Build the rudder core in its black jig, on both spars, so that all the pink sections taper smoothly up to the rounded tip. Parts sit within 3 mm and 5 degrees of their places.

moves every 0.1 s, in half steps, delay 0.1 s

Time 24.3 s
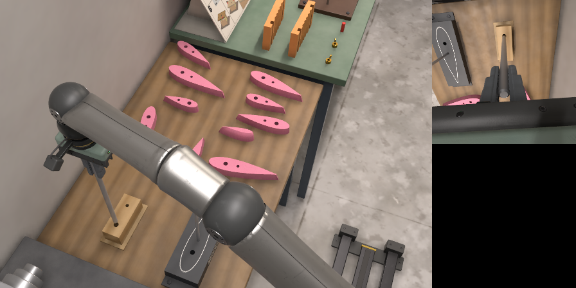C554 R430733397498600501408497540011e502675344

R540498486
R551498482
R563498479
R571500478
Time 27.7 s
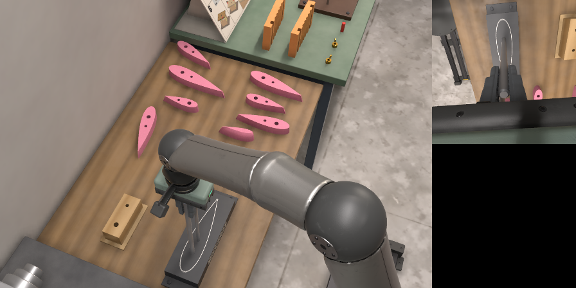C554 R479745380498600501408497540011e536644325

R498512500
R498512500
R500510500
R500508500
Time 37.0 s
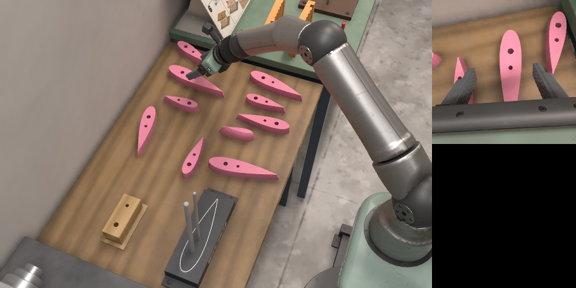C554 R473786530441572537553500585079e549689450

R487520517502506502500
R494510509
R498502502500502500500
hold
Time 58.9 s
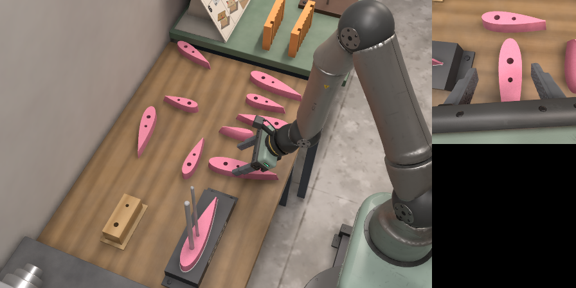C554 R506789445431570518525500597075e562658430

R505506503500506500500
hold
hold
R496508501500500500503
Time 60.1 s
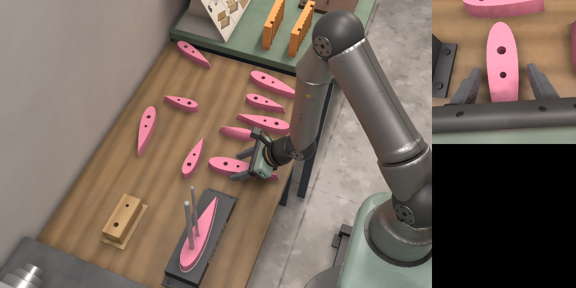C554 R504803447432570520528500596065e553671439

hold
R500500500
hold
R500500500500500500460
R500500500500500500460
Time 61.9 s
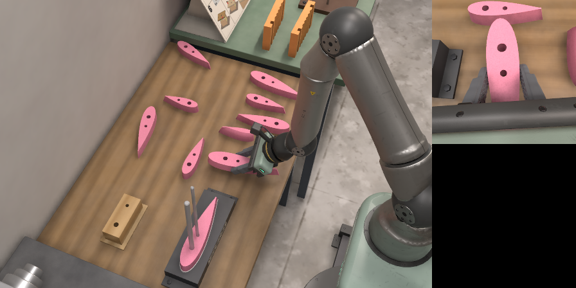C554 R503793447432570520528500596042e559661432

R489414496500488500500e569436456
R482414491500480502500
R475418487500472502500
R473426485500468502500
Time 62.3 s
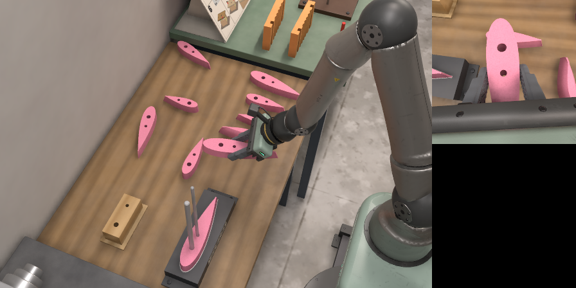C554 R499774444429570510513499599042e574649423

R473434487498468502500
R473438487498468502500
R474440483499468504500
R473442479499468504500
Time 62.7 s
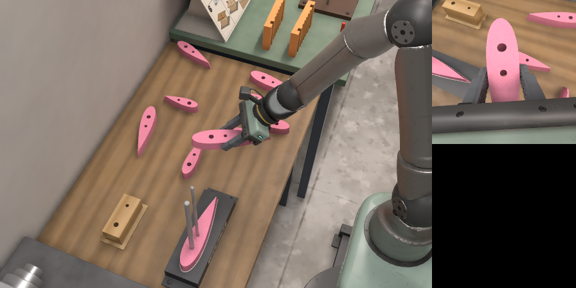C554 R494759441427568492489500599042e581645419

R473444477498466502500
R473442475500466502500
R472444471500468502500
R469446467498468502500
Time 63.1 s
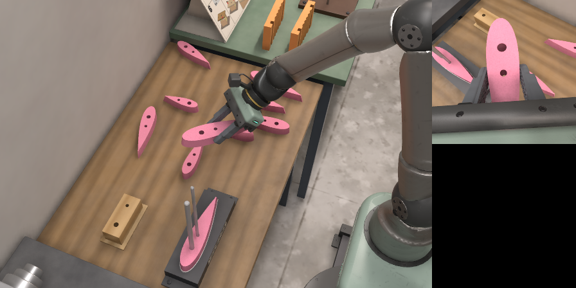C554 R488747435431567474465499594042e581643414

R465450466498468502500
R466454462498468502500
R468456460496468503500
R469460457496468503500
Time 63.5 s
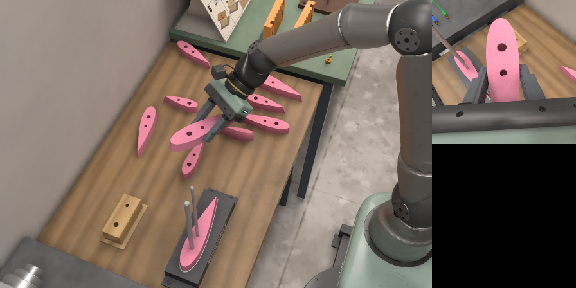C554 R481736426438566457443500582042e578644414

R468466453498468502500
R473472448498468502500
R477476445496468503500
R480480439496470503500
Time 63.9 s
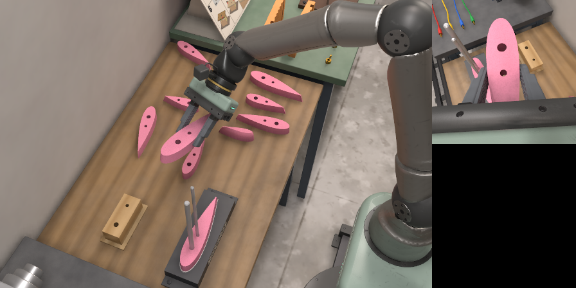C554 R475729415450564442424500565042e574646416

R483484434496470503500
R484488438496472503500e480512510
R484494448496478503500
R489498463498486500500
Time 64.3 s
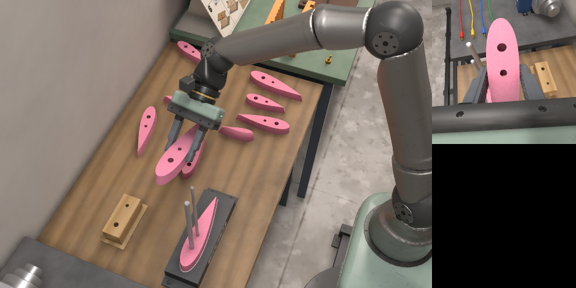C554 R472727401462562431412500548042e569648417

R493498475498490500500
R496498489
R499500496
hold
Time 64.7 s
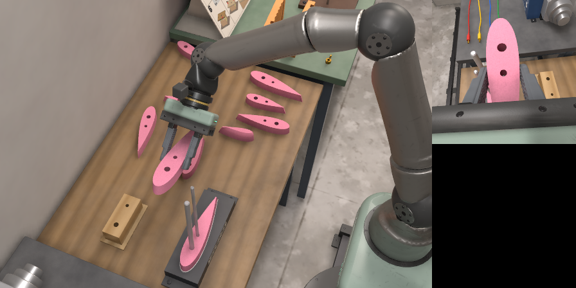C554 R471726398465561429410500544042e567649417

hold
R505500495500498500500
R512500487498494500500
R517500480496492501500
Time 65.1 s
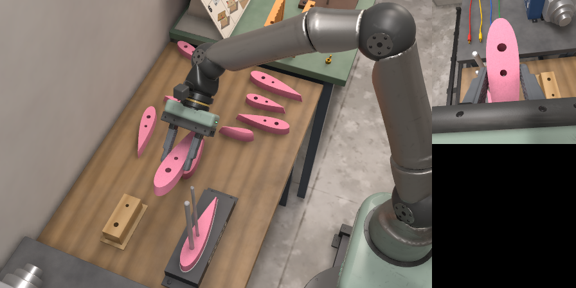C554 R472726396466561428409500542042e567649417

R520502476495490503500
R525504473495490503500
R527508472496492501500
R524510477498494500500
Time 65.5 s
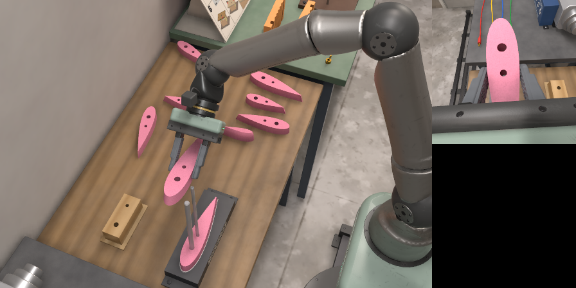C554 R478727391471558424407500536042e569648416

R517512482
R510512490
R507508493
hold
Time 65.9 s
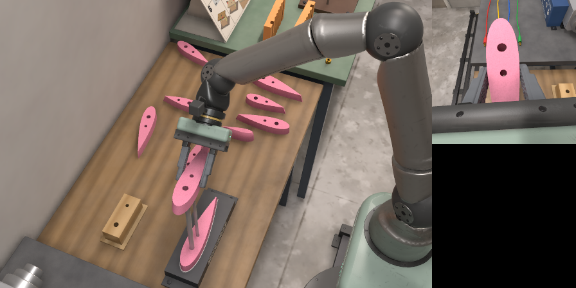C554 R481730388471557423406500535042e569647415

hold
hold
R500502500
hold
R500504500
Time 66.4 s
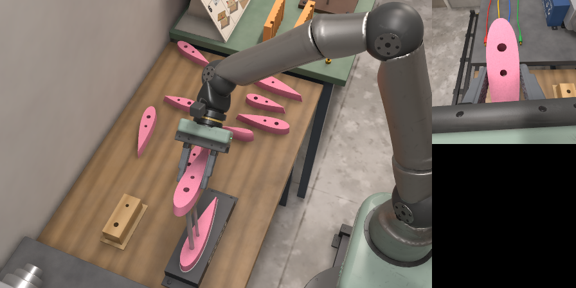C554 R481730388471557423406500535042e569647415

R500506500
R500508500
R500510500
R500508498
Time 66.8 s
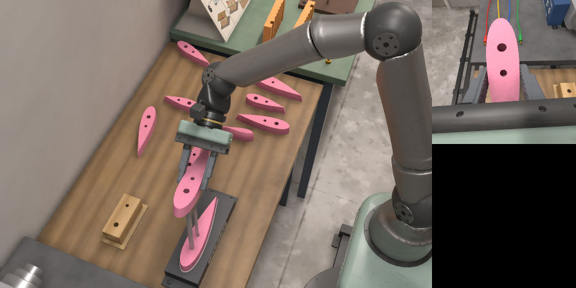C554 R481732388471557423406500535042e569648416

R501504496
R501502494502500500500
R501502494507500496500
R501502496509500496500
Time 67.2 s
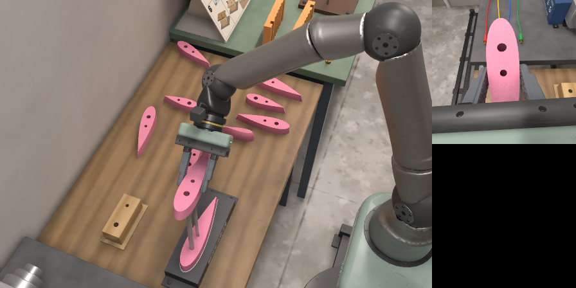C554 R481733386472560425406500535042e569647415

R500500498510500498500
R500502500510500498500
R500502500511500496500
R500504500511500496500
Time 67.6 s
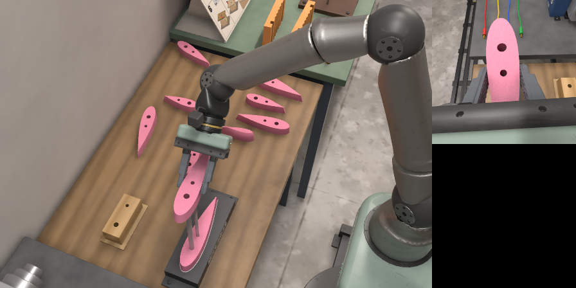C554 R481733386474566430406500535042e569646412

R500506500509500496500
R500506500508500498500
R500506498504500499500
R500508498502502500500
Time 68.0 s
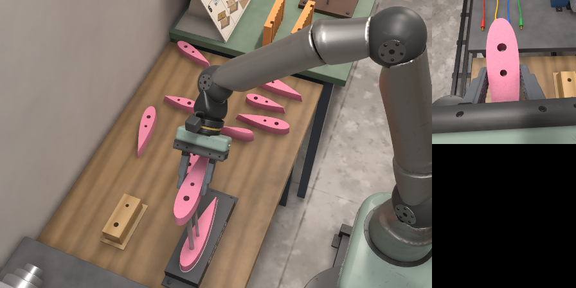C554 R481734386475570433406499535042e569645410

R500510498
R500508498500502500500
R500508498500504500500
R500508498500504500500
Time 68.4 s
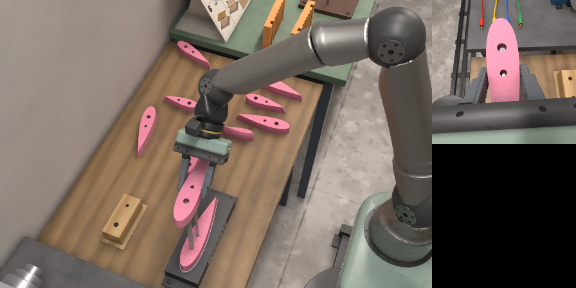C554 R481737386473571434407499537042e569645410

R500508500500504500500
R500508500500506500500
R502506500
R502504500500502500500
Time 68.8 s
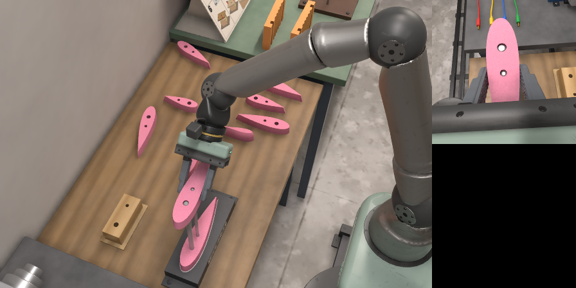C554 R481738385471571435408499540042e569645410

R500502500500502500500
R500502500
hold
hold
hold
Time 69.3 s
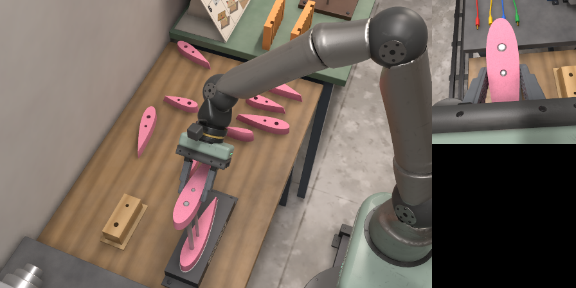C554 R481739386471571436409499541042e569645410

R500508500
R500518500
R500528500
R500538500
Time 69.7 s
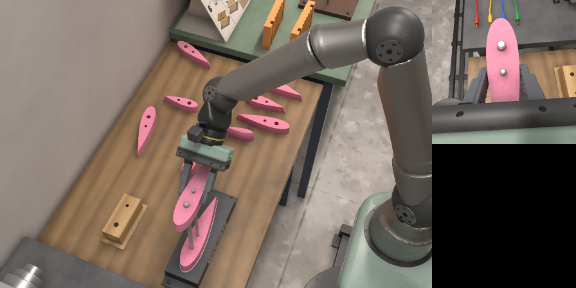C554 R481742386471571436409499541042e568646411

R500546500
R500550500
R500550502e480520531
R502550502
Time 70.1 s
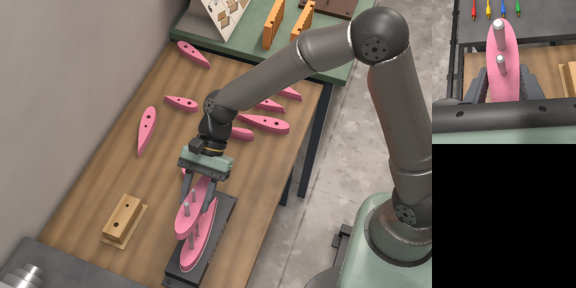C554 R481753385471570435409499541042e563651417

R500552502
R498552500
R498552502
R500550500
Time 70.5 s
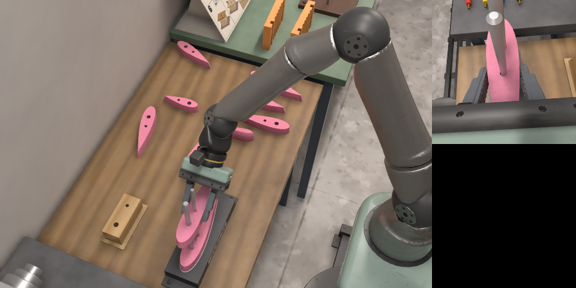C554 R481765386471570435409499541042e557656423

R500550500
R502552500
R500552500
R500548500
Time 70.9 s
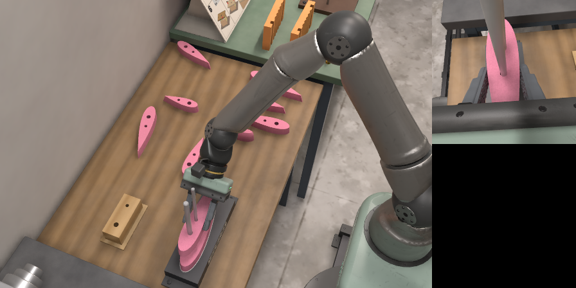C554 R481777386471570435409499541042e552663429

R498542500
R498536500
R500526500
R502514500
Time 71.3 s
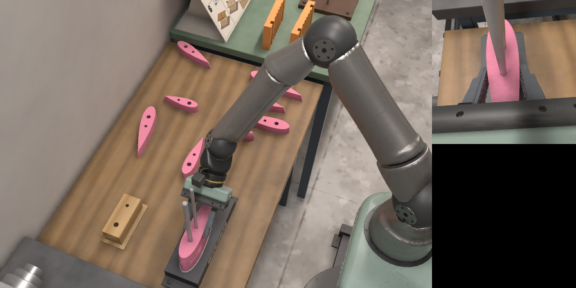C554 R480785386471570435409499541042e548669433

R500506500
R500502500
hold
hold
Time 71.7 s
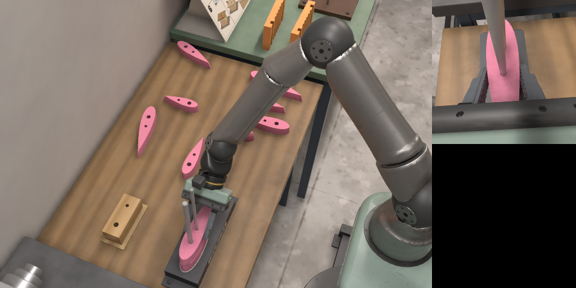C554 R481786386471571436409499541042e548670433

hold
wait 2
R500502500
R500504500
R500506500
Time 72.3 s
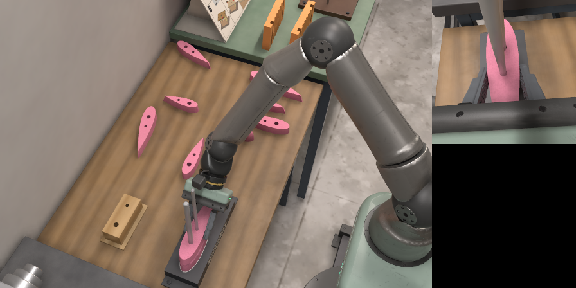C554 R481786386471571436409499541042e548670433

R500506500
R500508500
R500508500
R498508500
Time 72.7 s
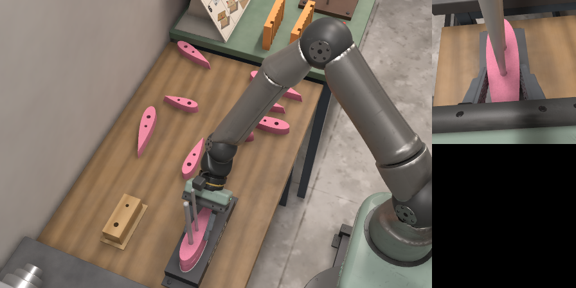C554 R481787386471571436409499541042e547671434

R498508502
R500508502
R500500500
hold
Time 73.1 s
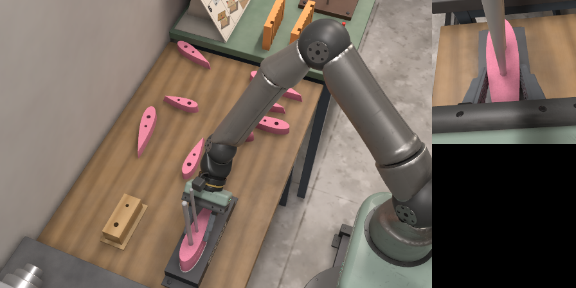C554 R480788386471570435409500541042e547672434

hold
hold
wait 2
R500500502500500500528
hold
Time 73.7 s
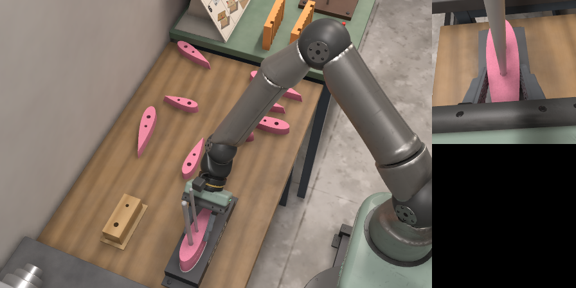C554 R480788386470570435409499541053e547672434

hold
hold
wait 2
R504490507
R508478519500502500500
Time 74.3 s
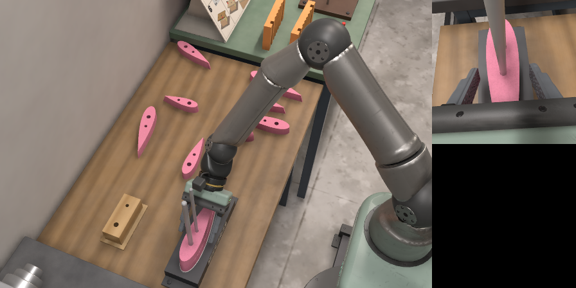C554 R481788386471570435409499541070e548671434

R514466532
R519458543500504500500
R522462559500506500500
R526470570500510498500
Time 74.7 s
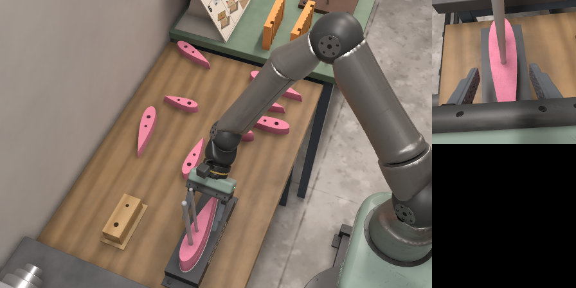C554 R484780394469571436410499543070e555664433

R529478576500516498500
R532484579500522500500
R530488580500526500500
R528492580500528500500
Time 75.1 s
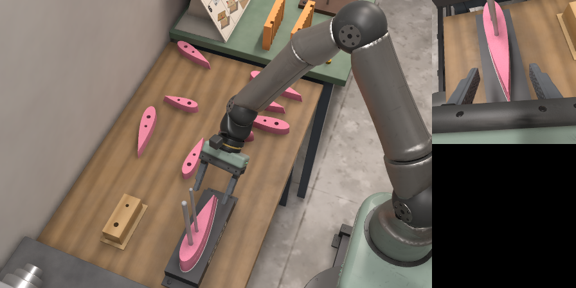C554 R490775412460571441417500556070e565660435

R525494577500530500500
R525496573500530500500
R523498567500530500500
R523498565500530500500
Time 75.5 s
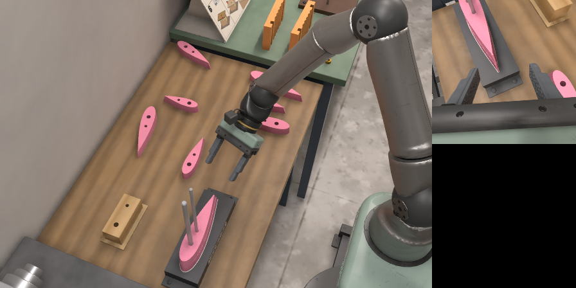C554 R496774428448571452432500573070e573658437

R523498565500530500500
R523498563500530500500e534496510
R523498563500530500500
R525498562500530500500
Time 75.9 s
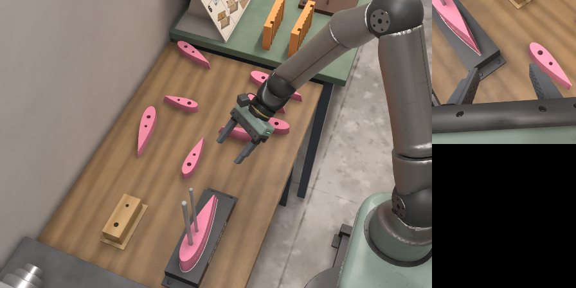C554 R500774443438571465451500587070e581657439

R527500564500532500500
R528500568502532500500
R526502570502530500500
R526504570500530500500
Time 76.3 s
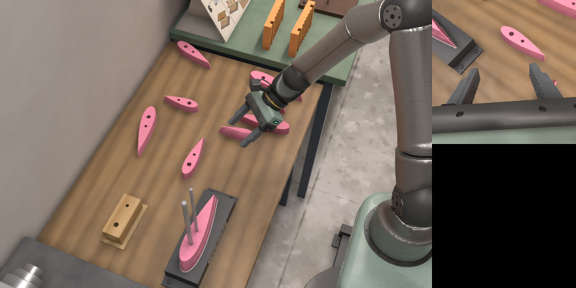C554 R506773458432571481473499596070e586656439

R528506570500530500500
R528506568500530500500
R525506566500530500500
R525506566500532500500
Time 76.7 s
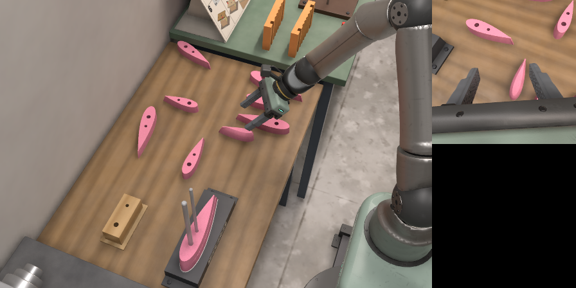C554 R512775474429571497496500600070e590657442

R527508566500532500500
R529510566502530500503e523512516
R529512566502530500500
R529512566500530500494
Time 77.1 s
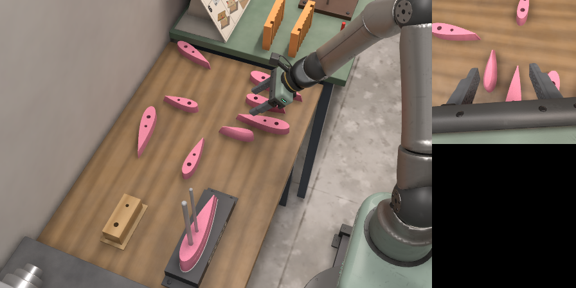C554 R518777489431571514520499598073e594660445

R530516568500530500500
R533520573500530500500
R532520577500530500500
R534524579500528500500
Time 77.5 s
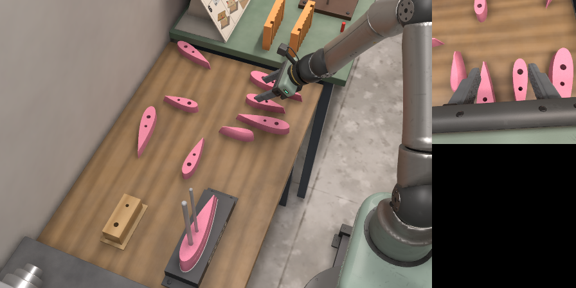C554 R525781505436571530542500591067e596664450

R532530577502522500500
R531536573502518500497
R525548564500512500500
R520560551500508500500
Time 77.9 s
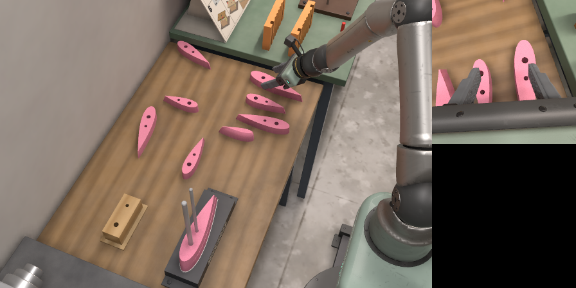C554 R532788522441571540556500583064e596673458

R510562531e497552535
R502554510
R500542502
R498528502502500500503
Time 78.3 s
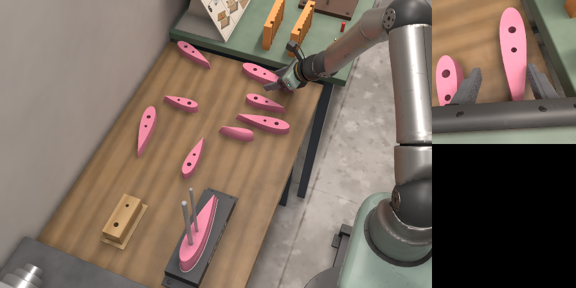C554 R534801528442571541558500582064e595683464

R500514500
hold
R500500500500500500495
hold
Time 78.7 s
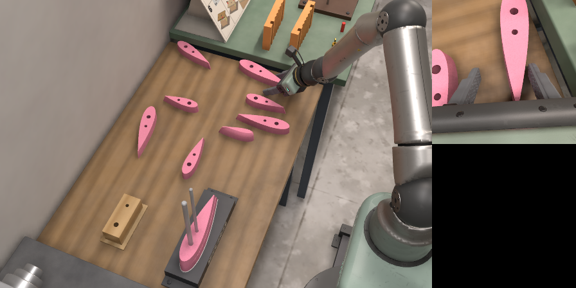C554 R534804528442570542558499582066e594684465

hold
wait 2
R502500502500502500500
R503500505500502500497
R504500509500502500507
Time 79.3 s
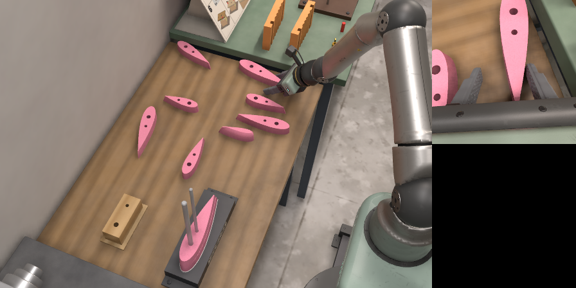C554 R534804528443570542558499581062e594684465

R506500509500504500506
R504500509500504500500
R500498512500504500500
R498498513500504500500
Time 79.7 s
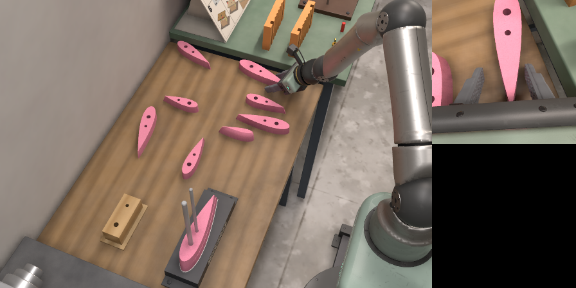C554 R535804531444571543560499580057e594685465

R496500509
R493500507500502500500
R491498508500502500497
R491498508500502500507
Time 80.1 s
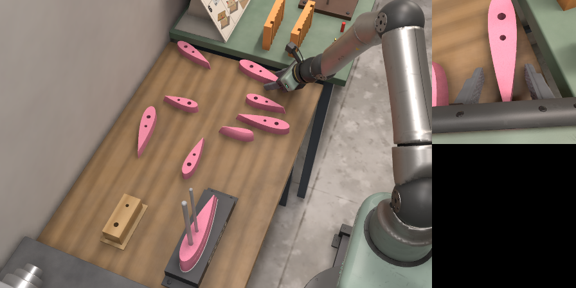C554 R534804533445571544562499578057e593685465

R492500510500502500515
R491500508
R491500506500502500483
R493500507
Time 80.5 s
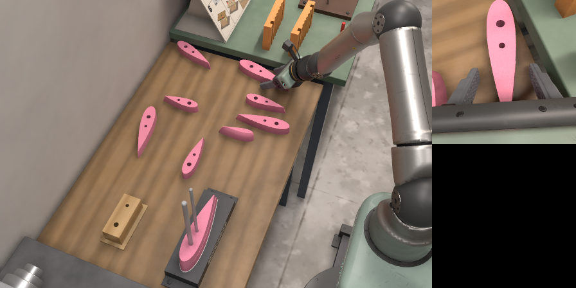C554 R532803534445571545563499578070e592686465

R493500507500500500500
R493498507
R491500506
R491500506
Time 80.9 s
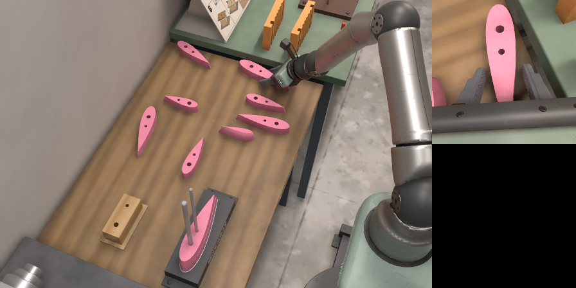C554 R530803536445571545563499577053e592687466

R491500506
R491500508500500500503
R489500508
R491500506500500500497
